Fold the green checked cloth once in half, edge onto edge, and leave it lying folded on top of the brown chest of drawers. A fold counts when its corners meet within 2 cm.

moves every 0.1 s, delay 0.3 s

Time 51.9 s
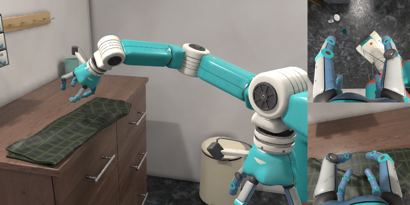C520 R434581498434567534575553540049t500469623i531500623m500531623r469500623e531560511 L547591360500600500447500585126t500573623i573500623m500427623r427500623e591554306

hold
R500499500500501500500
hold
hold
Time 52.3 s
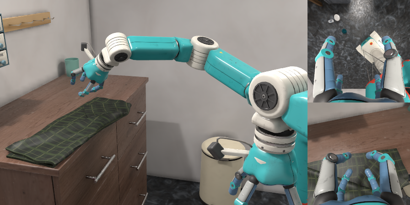C520 R438581509435567537576553538050t500468623i532500623m500531623r469500623e538555516 L547591360500600500447500585126t500573623i573500623m500427623r427500623e591554306

R503502519500504499500i499500500m500499500
R505506538500509499500t500506499i491500498m500491498r509500498
R506507546500511500500t500503500i496500500m500496500r503500500
R507507545499511500500t500506499i491500498m500491498r509500498
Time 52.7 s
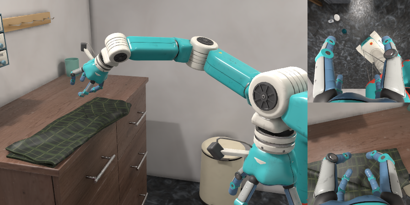C520 R438581509436567538577553536050t500468623i532500623m500531623r469500623e538556516 L547591360500600500447500585126t500573623i573500623m500427623r427500623e591554306

R506508544499511500500t500515494i479500491m500479491r520500491
R506509542500511500500t500504501i497500501m500497501r503500501
R505511538500510499500t500499501i501500501m500501501r499500501
R505512536500509499500t500504499i494500498m500494498r506500499
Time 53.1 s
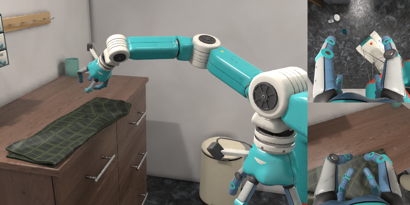C520 R440585529443568547582553523037t500473622i525500622m500524622r475500622e541554518 L547591360500600500447500585126t500573623i573500623m500427623r427500623e591554306

R504514532500507500500t500499501i504500502m500505502r496500502
R503515528500506500500t500499501i504500502
R503516525500505500500
R502516522500504500500
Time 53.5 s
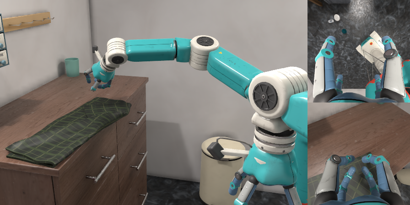C520 R442591545451568554585552511023t500480621i516500620m500516620r483500620e540556518 L547591360500600500447500585126t500573623i573500623m500427623r427500623e591554305

R502509513501503501500
R501502504
R501499500500500500500
hold
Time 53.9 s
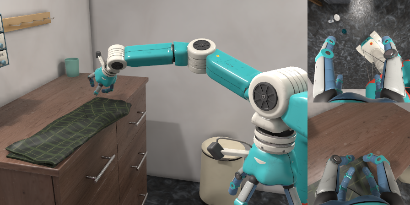C520 R443598555455569557585552505032t500477623i522500623m500523623r477500623e539558517 L547591360500600500447500585126t500573623i573500623m500427623r427500623e591554305

hold
R500506501
R499515502501500501500
R499520502
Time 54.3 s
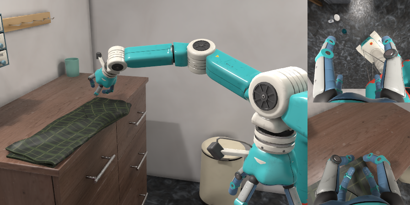C520 R443598555455568558585552505033t500477623i523500623m500523623r477500623e538559517 L547591360500600500447500585126t500573623i573500623m500427623r427500623e591554306

R499518502
R500510501
hold
hold
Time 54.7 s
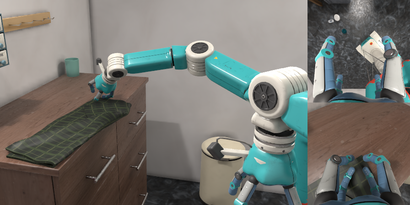C520 R442605556454567558585553506033t500477623i523500623m500523623r477500623e538560517 L547591360500600500447500585126t500573623i573500623m500427623r427500623e591554306

hold
Rm500502501r498500501
Rm500503501
R497501502501500500500
R493501505
R489501507500500500500m500503501r497500501
R487501508m500504501
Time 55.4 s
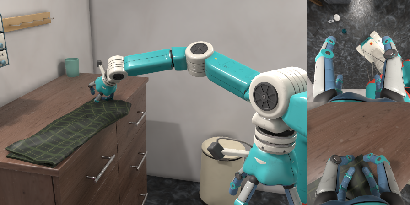C520 R442606556454567558585553506031t500477623i523500623m500522623r478500623e537561517 L547591360500600500447500585126t500573623i573500623m500427623r427500623e591554306

R487501508
R487501508
R490496505t500497500i503500500m500507501r494500501
R494488500m500507501r493500501
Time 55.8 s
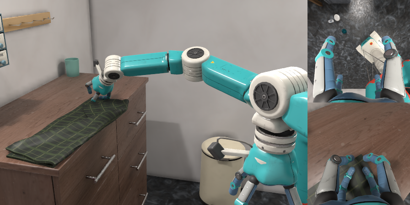C520 R438606558454567558585553506032t500477623i523500623m500522623r478500623e533566515 L547591360500600500447500585126t500573623i573500623m500427623r427500623e591554305

R497480492500498500500t500495500i505500500m500509501r491500501
R497477484500495500500i504500500m500504500r496500500
R496479478500492500500t500495500i506500500r497500499
R495482474499490500500i504500500e507486505
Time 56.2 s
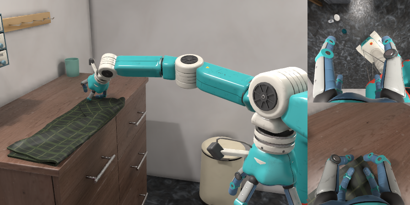C520 R434604560454567558585553506039t500475623i524500623m500527624r474500623e528570511 L547591360500600500447500585126t500573623i573500623m500427623r427500623e591554305

R494484471499490499500t500497500i504500500m500501499e506484501
R494486469500490500500r499500500e505483500
R494492470500490500500m500501500e504487500
R494497472499491500500
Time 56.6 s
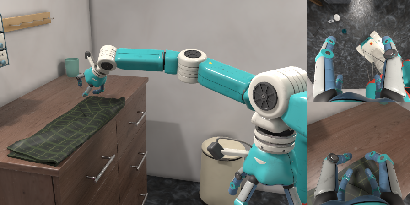C520 R432596551449568553584552514048t500470623i530500623m500531624r469500623e530565512 L547591360500600500447500585126t500573623i573500623m500427623r427500623e591553306

R496499479499493500500
R498500490
R500499498
hold
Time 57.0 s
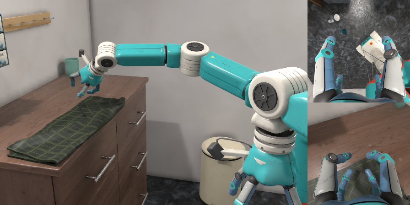C520 R429593538442568545581552526050t500469623i532500623m500532623r469500623e532559512 L547591360500600500447500585126t500573623i573500623m500427623r427500623e591553306

hold
R501506502500499500500
R500514504
R500518504500498500500
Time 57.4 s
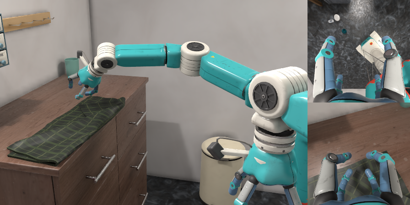C520 R428593535441568543581552528050t500469623i532500623m500532623r469500623e532559512 L547591360500600500447500585126t500573623i573500623m500427623r427500623e591553306

R500518503
R501517504500498501500
R501516503500498501500
R501510502
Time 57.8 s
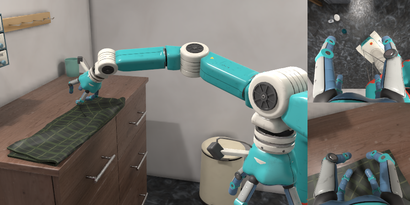C520 R428600536440568542580552530050t500469623i532500623m500532623r469500623e532560512 L547591360500600500447500585126t500573623i573500623m500427623r427500623e591553306

hold
hold
hold
R500497500m500502500
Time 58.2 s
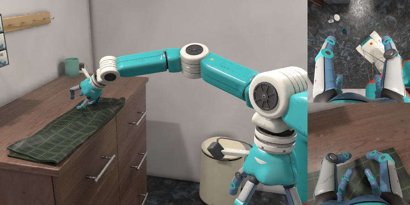C520 R428605537439568541579553532048t500469623i532500623m500530623r469500623e532561513 L547591360500600500447500585126t500573623i573500623m500427623r427500623e591553306

R500495500t500503500i497500500m500499500r502500500
Rt500507498i490500497m500491497r509500497
R501498500t500503500i497500500m500497500r503500500
R502500500t500501500i498500500
R502500499t500507498i490500497m500491497r509500497
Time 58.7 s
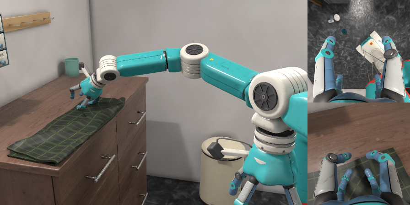C520 R428604537439568541579552532048t500469623i532500623m500531623r469500623e532561513 L547591360500600500447500585126t500573623i573500623m500427623r427500623e591554305

R502500499t500502501i498500501m500499501r501500501
R502501499t500503501i497500501m500497501r503500501
R502501500t500502501i499500502m500500502r500500502
R502500500t500504501i497500501m500497501r503500501
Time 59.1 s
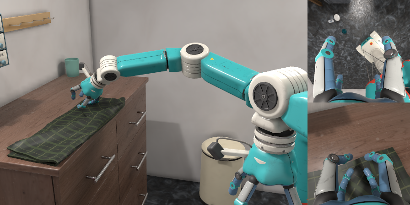C520 R428604537439568541579553532038t500474622i526500622m500525622r474500622e533561514 L547591360500600500447500585126t500573623i573500623m500427623r427500623e591553306

R502500499t500505500i495500500m500496500r504500500
R502501499t500505500i495500500m500496500r504500500
R502501500t500506500i495500500m500495500r505500500
R502501500t500505500i495500500m500496500r508500500
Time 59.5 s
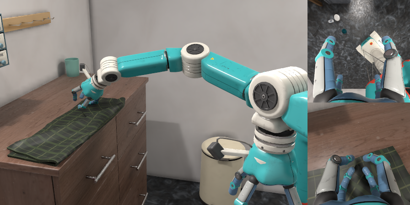C520 R429605536439568540579553532030t500478623i522500623m500522623r477500623e533561514 L547591360500600500447500585126t500573623i573500623m500427623r427500623e591553306

R502501500t500505500i495500500m500496500r504500500
R502501500t500505500i494500500m500496500r505500500
R502500500m500496501r505500500
Rt500503498i494500497m500496498r505500498
